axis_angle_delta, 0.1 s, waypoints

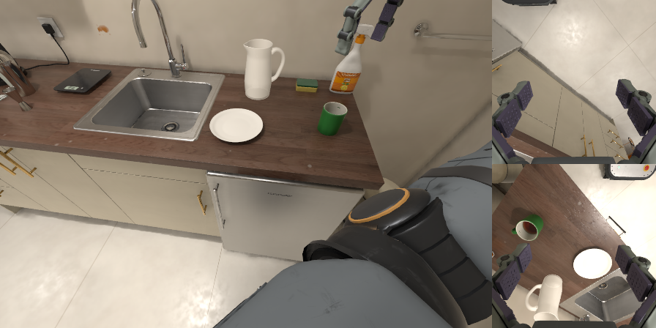R 332 -487 351, 0 0 -100, 0 100 0, 106. L 402 337 196, 0 0 -100, 0 100 0, 106. Camera 114 -47 507, 52 -39 -76, -60 -80 0

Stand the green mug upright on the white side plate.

right position: 0.0 0.1 2.7; rotation: -0.43 -0.83 -0.36 0.1
left position: 0.1 0.0 2.7
